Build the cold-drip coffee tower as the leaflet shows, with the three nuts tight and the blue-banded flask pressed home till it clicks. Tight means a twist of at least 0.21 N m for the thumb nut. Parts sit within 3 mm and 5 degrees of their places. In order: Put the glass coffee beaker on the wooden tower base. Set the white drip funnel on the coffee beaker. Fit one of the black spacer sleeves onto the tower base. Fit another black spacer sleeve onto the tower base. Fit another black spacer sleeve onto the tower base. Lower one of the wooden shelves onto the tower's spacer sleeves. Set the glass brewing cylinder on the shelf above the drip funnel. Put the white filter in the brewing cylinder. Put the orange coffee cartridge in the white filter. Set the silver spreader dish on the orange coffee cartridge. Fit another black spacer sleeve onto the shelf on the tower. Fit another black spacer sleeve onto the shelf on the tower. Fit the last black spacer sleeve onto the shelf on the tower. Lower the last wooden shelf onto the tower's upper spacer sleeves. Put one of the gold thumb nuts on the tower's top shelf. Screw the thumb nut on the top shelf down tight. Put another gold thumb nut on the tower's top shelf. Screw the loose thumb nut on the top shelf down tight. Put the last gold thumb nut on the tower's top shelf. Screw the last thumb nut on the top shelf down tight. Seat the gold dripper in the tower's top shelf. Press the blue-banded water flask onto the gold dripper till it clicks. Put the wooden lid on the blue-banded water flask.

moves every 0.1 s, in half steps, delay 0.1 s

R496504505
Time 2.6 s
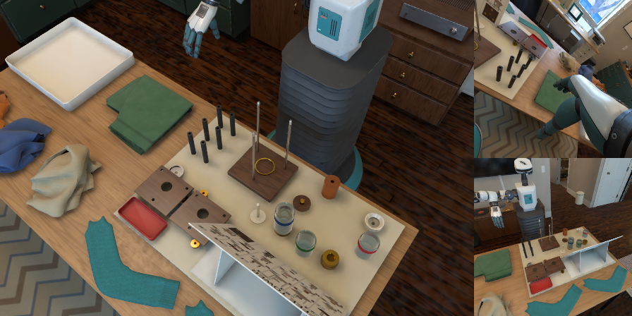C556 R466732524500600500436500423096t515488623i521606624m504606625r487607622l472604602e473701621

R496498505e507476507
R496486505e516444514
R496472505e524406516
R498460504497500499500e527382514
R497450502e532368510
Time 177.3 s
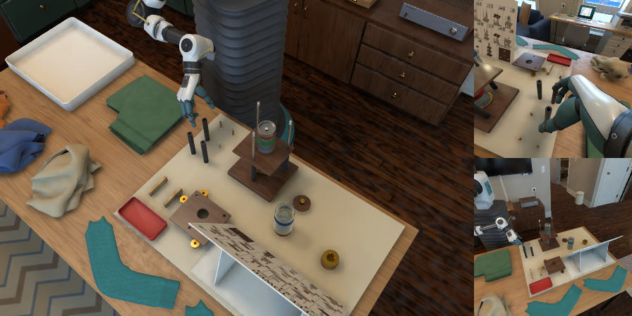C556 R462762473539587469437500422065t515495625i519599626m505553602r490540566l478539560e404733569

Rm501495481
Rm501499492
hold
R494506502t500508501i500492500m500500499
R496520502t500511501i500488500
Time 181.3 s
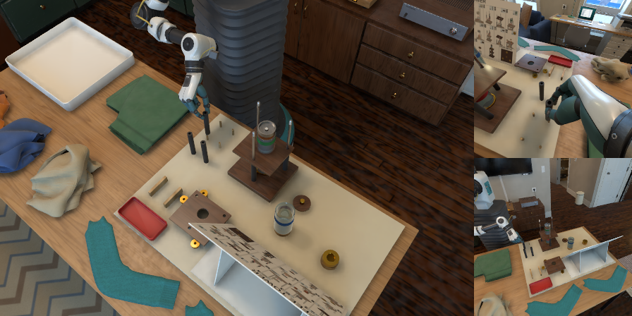C556 R464759472538587469438500422005t515532624i516560626m506545564r490542557l479541552e407736568

R548426443502484504500
R548422439502482504500
R544418439502482502500
R542416439500482502500
R538416441498480502500
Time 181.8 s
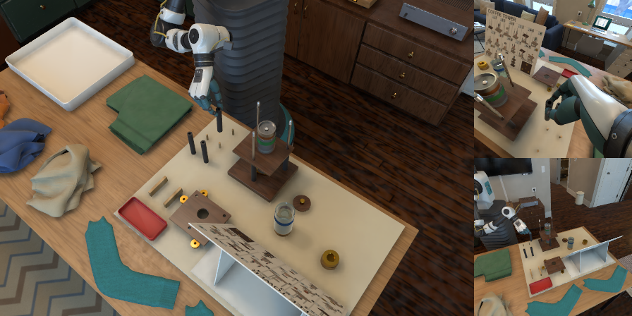C556 R478738457539589477450500413005t515532624i516560626m506545563r490542557l478541551e426740548

R536414445498478500500
R536414447498478498500
R536412447496480498500
R538412447496480498500
R540410443496480496500
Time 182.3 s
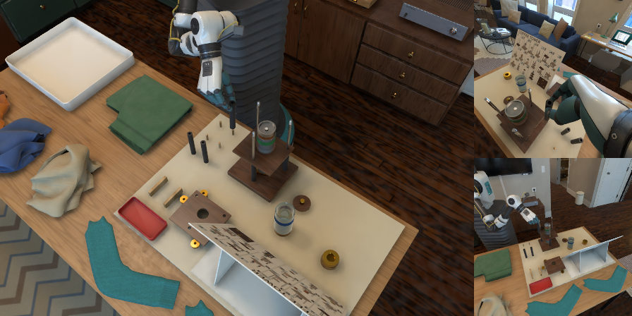C556 R489715442543589484468498405005t515532624i516560626m506545563r490542557l478541551e445732527

R542416441498480496500
R546434441500482494500t500509498i501491497r500501500
R544456447502486494500t500511497i502489496
R529490465502492496500t500512497i502488496r500501499
R513512482500496496500t501514495i502486495
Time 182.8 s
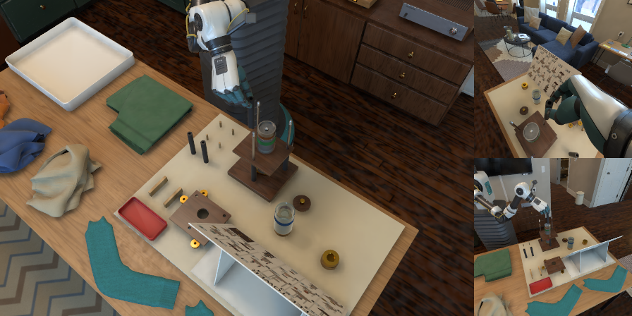C556 R502697428548587492484500401005t515532624i516559625m506545563r490543557l478541551e464714512

R502514494t502515495m500500499l500501499
Rt501509497i501492497
Rt501507498i501493498
Rl500500501
R494504500m500500501r500500501
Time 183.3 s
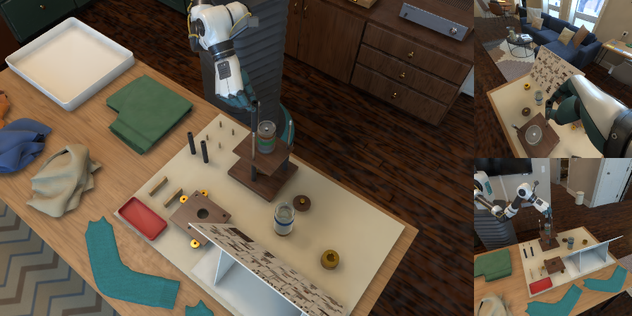C556 R503699426549587493485500401005t515533624i516560625m506545563r490543556l478542551e465713511

R492508500
R490512500
R490512502
R494512502
R496514502
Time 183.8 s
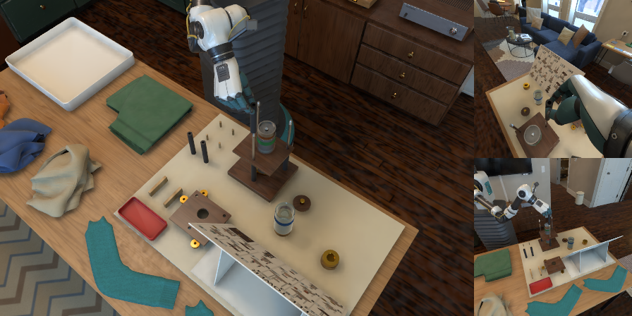C556 R502701426550587492485500401005t515533624i516560625m506545563r490543557l478542552e464714512

R496514502
R494514502
R494514500
R496510500
hold
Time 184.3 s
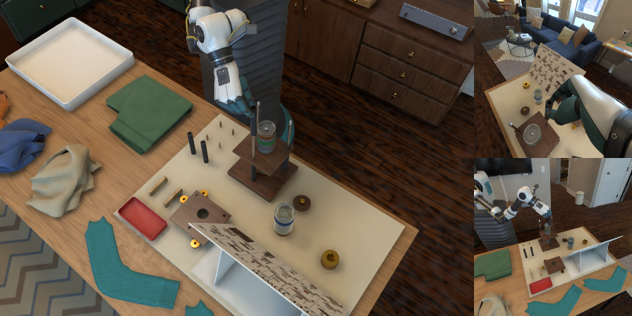C556 R502704426550587492485500401005t515533624i516560625m506545563r490543557l478542552e463716513

hold
R496524502498500500500
R496546504
R496564504498500498500
R496570502
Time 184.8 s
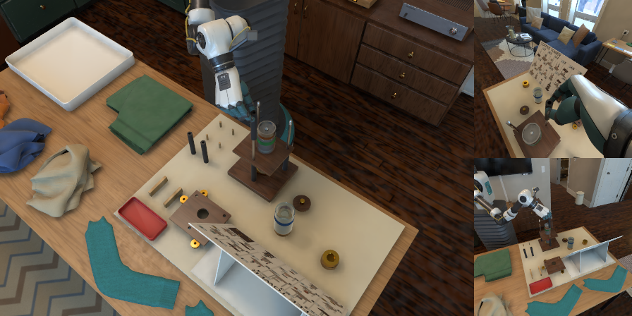C556 R503710426549587492485499401005t515533624i516560625m506545563r490543557l478542552e462719515

R496576500
R496576500
R496574502
R494570504
R494554502
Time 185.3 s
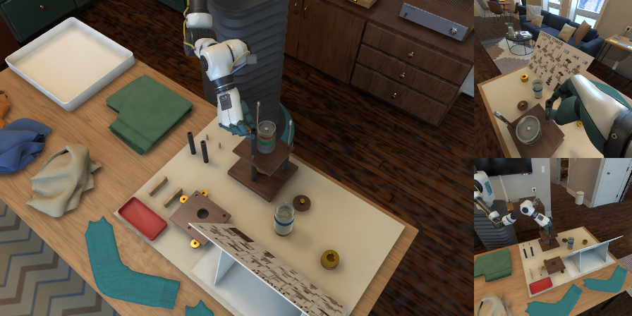C556 R503729426550586491485499401005t515533624i516560625m506545563r490543557l478542552e459728522

R496538502t501505499i501494498
R496522502t500502500i500498500
Rt500499500i500501500
Rt500497500i500503500
Rt500494500i500505500
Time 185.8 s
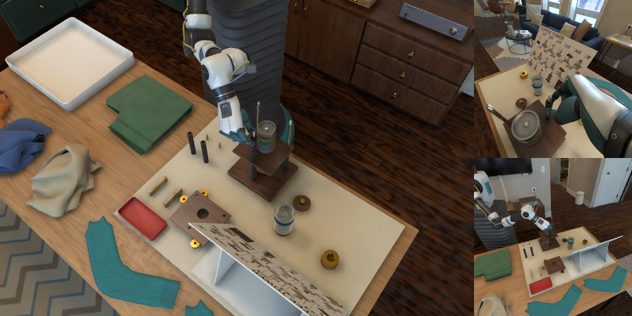C556 R502736426550586491485499401006t515532624i515561626m506545563r490543557l478542552e457731525

Rt500492500i499508500m500499505r500500503l501498503
Rt500495500i499506500m500500504r500498506l500499503
Rm500499507r500499503l501498505
Rm500501504r500497504l500500503
Rm500500502r500498504
